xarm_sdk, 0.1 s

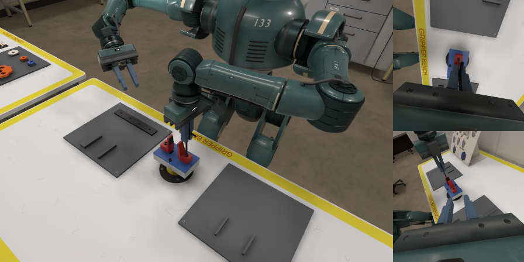R 398 -204 1020, 34 80 -50, 92 -39 0, 25. L 430 35 970, -1 0 -100, 100 -8 -1, 4. Base. Camera 825 345 1459, -60 -42 -68, -59 80 3
right.set_servo_cartesian([398.0, -204.0, 1020.4, -179.8, -60.0, 66.9])
right.set_gripper_position(197)
left.set_servo_cartesian([429.7, 35.5, 970.3, -179.6, 0.1, 85.1])
left.set_gripper_position(34)
base.move(0.0, 0.0, 0.0)

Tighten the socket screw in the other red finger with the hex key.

right.set_servo_cartesian([397.9, -203.9, 1020.6, -179.8, -60.1, 67.0])
left.set_servo_cartesian([428.8, 35.0, 970.2, -180.1, -0.1, 112.1])
left.set_gripper_position(3)
